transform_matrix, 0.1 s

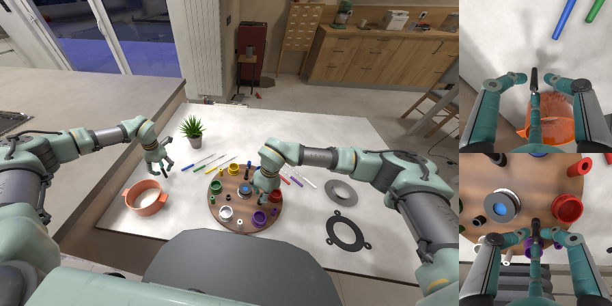R 434 -64 97, 0 0 -100, -46 -89 0, 21, tips 0 -19 146, 16 9 146, -16 9 146. L 508 395 71, 0 0 -100, 11 -99 0, 34, tips 0 25 146, 21 -12 146, -22 -13 146. Base. Camera 106 14 666, 68 11 -73, 16 -99 0
right matrix: 0.889 -0.458 -0.003 0.434 -0.458 -0.889 0.003 -0.064 -0.004 -0.001 -1.000 0.097; gripper: 0.021; thumb: 0.000 -0.019 0.146; index: 0.016 0.009 0.146; middle: -0.016 0.009 0.146
left matrix: 0.994 0.107 0.002 0.508 0.107 -0.994 0.000 0.395 0.002 0.000 -1.000 0.071; gripper: 0.034; thumb: 0.000 0.025 0.146; index: 0.021 -0.012 0.146; middle: -0.022 -0.013 0.146
base: 0.000 0.000 0.000

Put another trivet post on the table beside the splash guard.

right matrix: 0.889 -0.458 -0.001 0.433 -0.458 -0.889 0.003 -0.064 -0.003 -0.002 -1.000 0.091; gripper: 0.015; thumb: 0.000 -0.015 0.147; index: 0.013 0.007 0.147; middle: -0.013 0.007 0.147
left matrix: 0.994 0.107 0.002 0.508 0.107 -0.994 0.000 0.395 0.002 0.001 -1.000 0.071; middle: -0.021 -0.012 0.146
